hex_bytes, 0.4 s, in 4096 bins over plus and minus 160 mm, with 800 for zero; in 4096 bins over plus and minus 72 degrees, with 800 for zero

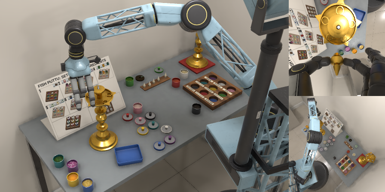R -278 941 1196, -6 100 -4, 44 -1 -90, 32, tips 0 -29 157, 30 94 176, 0 27 160, -30 99 175. Base. Camera 1284, 0 63 78, 100 0 0

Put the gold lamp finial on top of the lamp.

AE387E5E87D67FE4DFE39800800800800800800800800800800800800800800800
